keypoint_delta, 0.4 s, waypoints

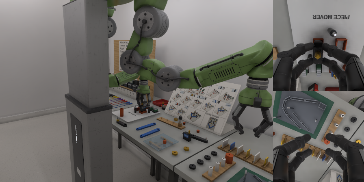R 393 285 588, 0 100 0, -90 0 44, 30, tips 18 -23 146, 18 23 147, -18 23 147, -18 -23 147. L 54 420 1212, 0 100 0, -60 0 80, 14, tips 18 13 146, 18 -16 146, -18 -16 146, -18 14 146. Base. Camera 480, 0 25 97, 100 -2 0

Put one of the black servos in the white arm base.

R500500500504500498496500502i500500500m500500500r500500500 L500509501508500489493500511t500479489i500531484m500531484r500469483 B500500500
